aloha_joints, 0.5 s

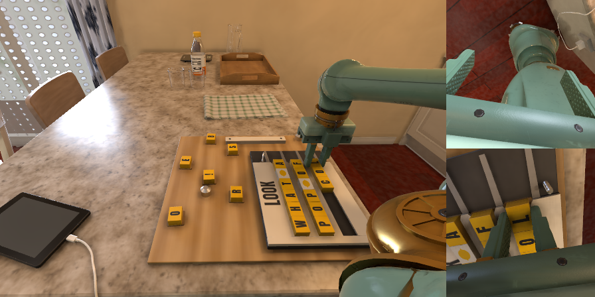R joints 70 113 -65 116 128 -98 -100, 295 -539 45, 0 1 -100, -70 -72 -1, 26. L joints 148 46 -86 113 -96 140 -156, 320 189 315, 0 0 -100, 0 -100 0, 110. Torso joints 274. Base. Head -45 36. Camera 154 -62 405, 57 -57 -59, -71 -71 0
[2.580, 0.795, -1.502, 1.980, -1.671, 2.436, -2.726, 1.00, 1.218, 1.966, -1.143, 2.033, 2.241, -1.704, -1.752, 0.24, 0.274, 0.000, 0.000, 0.000, -0.785, 0.628]

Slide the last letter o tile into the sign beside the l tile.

[2.580, 0.795, -1.502, 1.981, -1.672, 2.436, -2.726, 1.00, 1.215, 1.968, -1.129, 2.035, 2.253, -1.715, -1.746, 0.37, 0.274, 0.000, 0.000, 0.000, -0.785, 0.629]
